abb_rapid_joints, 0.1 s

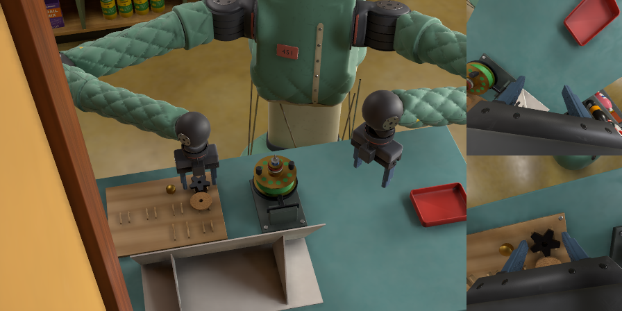R joints 91 57 -82 124 -85 97 -131, 629 -231 23, 0 0 -100, -33 95 0, 68. L joints 107 49 -83 110 108 -104 25, 689 212 203, 0 0 -100, 62 79 0, 75. Torso joints 453. Camera 1808 104 1514, -65 -13 -75, -16 99 -4
T_ROB_R: MoveAbsJ [90.7,56.8,-81.8,124.1,-85.1,96.8,-131.5], vmax, fine, tool0;
T_ROB_R: g_MoveTo 67.9;
T_ROB_L: MoveAbsJ [107.3,49.1,-83.2,109.7,107.6,-104.3,25.4], vmax, fine, tool0;
T_ROB_L: g_MoveTo 75.2;
Set_torso [452.9];

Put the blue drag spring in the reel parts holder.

T_ROB_R: MoveAbsJ [91.9,56.7,-82.2,123.9,-84.2,96.9,-131.0], vmax, fine, tool0;
T_ROB_L: MoveAbsJ [107.2,49.2,-83.2,109.8,107.5,-104.2,25.4], vmax, fine, tool0;
Set_torso [454.5];
